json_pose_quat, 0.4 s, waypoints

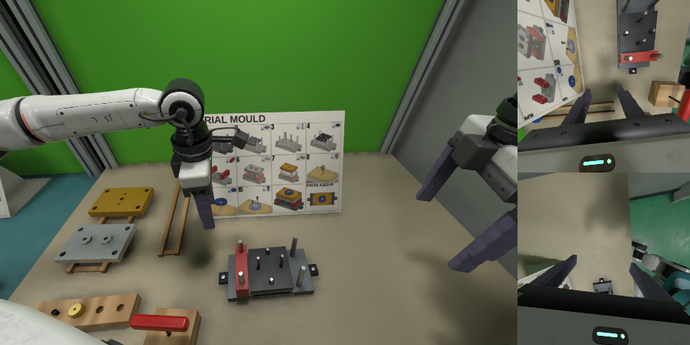R 463 -170 220, 0 0 -100, -99 -16 0, 128. L 402 259 126, 0 0 -100, -86 -52 0, 61. Base. Camera 151 32 512, 71 29 -64, 38 -93 0
{"right": {"position": [0.463, -0.170, 0.220], "rotation": [0.001, 0.763, -0.647, -0.002], "gripper": 0.128}, "left": {"position": [0.402, 0.259, 0.126], "rotation": [0.001, -0.871, 0.492, 0.000], "gripper": 0.061}, "base": [0.000, 0.000, 0.000]}

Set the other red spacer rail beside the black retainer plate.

{"right": {"position": [0.461, -0.171, 0.220], "rotation": [0.000, 0.763, -0.646, -0.001]}, "left": {"position": [0.400, 0.258, 0.127], "rotation": [0.002, -0.870, 0.492, 0.000]}, "base": [0.023, 0.000, 0.012]}
